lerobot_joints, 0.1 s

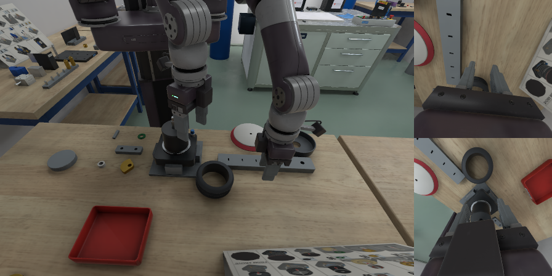R joints -25 44 21 74 0 41 -14, 494 9 198, 0 0 -100, 63 -78 0, 65. L joints -1 73 14 45 0 48 -110, 601 182 96, 0 0 -100, 93 -35 0, 36. Torso joints 881. Base. Camera 851 -71 499, -69 23 -68, 30 95 2
{"right_j1.pos": -24.6, "right_j2.pos": 43.8, "right_j3.pos": 21.3, "right_j4.pos": 73.8, "right_j5.pos": -0.1, "right_j6.pos": 40.6, "right_j7.pos": -14.3, "right_grip.pos": 69, "left_j1.pos": -0.9, "left_j2.pos": 72.9, "left_j3.pos": 13.6, "left_j4.pos": 45.2, "left_j5.pos": -0.1, "left_j6.pos": 48.1, "left_j7.pos": -109.8, "left_grip.pos": 38, "t1.pos": 880.6, "forward.pos": 0.0, "left.pos": 0.0, "turn_left.pos": 0.0}

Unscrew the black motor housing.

{"right_j1.pos": -24.6, "right_j2.pos": 40.4, "right_j3.pos": 23.3, "right_j4.pos": 78.0, "right_j5.pos": -0.3, "right_j6.pos": 38.2, "right_j7.pos": -5.6, "right_grip.pos": 73, "left_j1.pos": -0.9, "left_j2.pos": 72.9, "left_j3.pos": 13.6, "left_j4.pos": 45.2, "left_j5.pos": -0.1, "left_j6.pos": 48.1, "left_j7.pos": -109.8, "left_grip.pos": 38, "t1.pos": 880.6, "forward.pos": 0.2, "left.pos": 0.0, "turn_left.pos": 0.0}
